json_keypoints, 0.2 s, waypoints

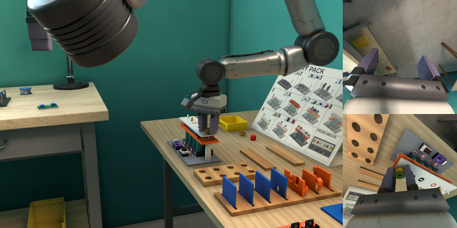R 183 -185 113, 0 0 -100, 94 -33 0, 25. L 442 193 394, 0 0 -100, 0 100 0, 94. Base. Camera 56 836 439, 22 -94 -26, -97 -23 -1
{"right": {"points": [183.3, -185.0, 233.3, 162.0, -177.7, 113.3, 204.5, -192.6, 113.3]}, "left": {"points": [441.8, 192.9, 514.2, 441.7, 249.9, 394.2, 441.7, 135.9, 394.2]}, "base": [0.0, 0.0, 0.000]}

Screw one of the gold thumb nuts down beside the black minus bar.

{"right": {"points": [183.2, -184.1, 233.4, 174.9, -158.9, 113.4, 191.2, -209.4, 113.4]}, "left": {"points": [441.8, 192.9, 514.2, 441.8, 249.9, 394.3, 441.8, 135.9, 394.2]}, "base": [-0.1, 0.2, 0.000]}
